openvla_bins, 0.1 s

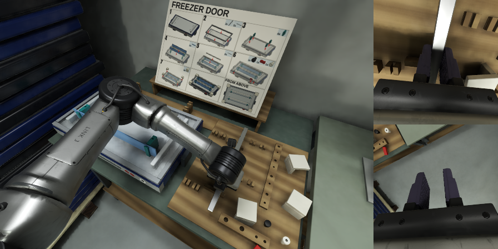R 331 305 47, 27 41 87, 72 52 -46, 25. L 124 187 600, 12 49 87, 87 36 -33, 17. Base. Head 44 48. Camera 621, 0 -67 -75

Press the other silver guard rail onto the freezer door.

128 128 128 128 128 128 69 118 120 131 128 128 128 1 128 128 128 128 128
